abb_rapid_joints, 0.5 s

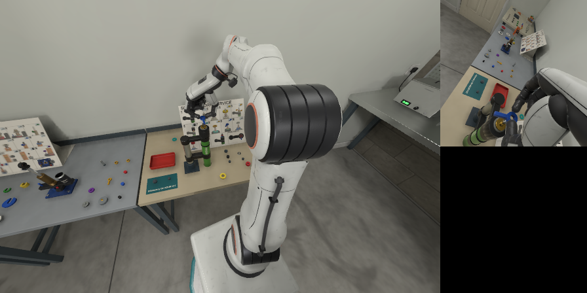R joints 17 5 93 8 97 -122, 551 -12 1114, 1 0 -100, 36 93 0, 8, tips 24 45 155, 25 85 157, 9 63 94, -14 59 84, -30 58 75. Torso joints 455. Base. Head -23 48. Camera 14 125 1521, 62 -26 -74, -39 -92 0
MoveAbsJ [17.4,5.1,93.0,7.9,97.2,-122.0], vmax, fine, tool0;
g_MoveTo 7.9;
Set_thumb [24.2,44.5,154.9];
Set_index [25.2,84.6,157.0];
Set_middle [9.0,62.8,93.8];
Set_ring [-13.8,59.1,83.8];
Set_little [-30.4,58.1,75.5];
Set_torso [455.0];
Set_base [0.0,0.0,0.0];
Set_head [-22.8,47.5];

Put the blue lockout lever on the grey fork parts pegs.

MoveAbsJ [25.9,2.0,93.9,3.3,106.2,-131.1], vmax, fine, tool0;
g_MoveTo 0.0;
Set_thumb [25.2,49.0,152.9];
Set_index [26.2,80.6,155.0];
Set_middle [9.0,62.9,93.3];
Set_ring [-14.8,60.1,82.3];
Set_little [-30.0,58.1,75.3];
